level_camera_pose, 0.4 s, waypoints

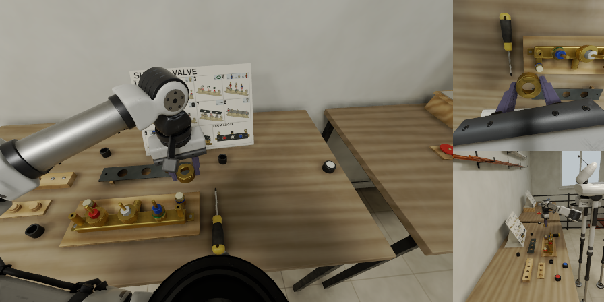R -103 395 296, 1 100 0, -95 1 -32, 45. Base. Head -6 47. Camera 563, 0 73 68, 100 0 0
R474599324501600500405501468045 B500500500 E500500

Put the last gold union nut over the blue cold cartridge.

R456602312500600500408500461034
